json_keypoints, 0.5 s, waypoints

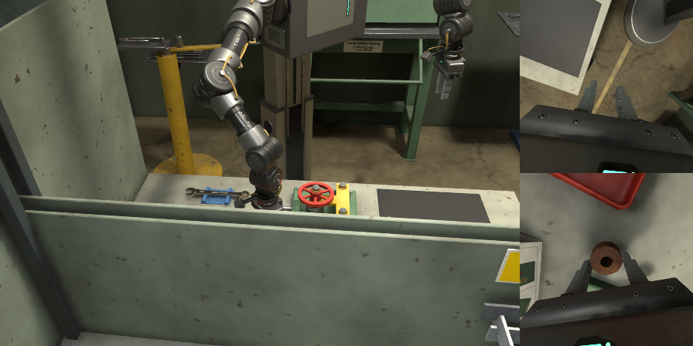R 457 -517 37, 0 0 -100, -100 5 0, 55. L 536 118 329, 0 0 -100, -85 53 0, 33. Camera 1296 -1086 1019, -67 44 -60, 57 82 -4
{"right": {"points": [456.9, -517.0, 156.6, 494.2, -518.7, 36.5, 419.2, -514.8, 36.6]}, "left": {"points": [536.4, 118.5, 449.2, 513.8, 132.4, 329.2, 559.1, 104.4, 329.2]}}

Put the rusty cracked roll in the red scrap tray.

{"right": {"points": [456.8, -518.5, 174.8, 489.1, -520.0, 54.8, 424.1, -516.6, 54.8]}, "left": {"points": [536.4, 118.8, 449.2, 513.8, 132.7, 329.2, 559.1, 104.6, 329.2]}}
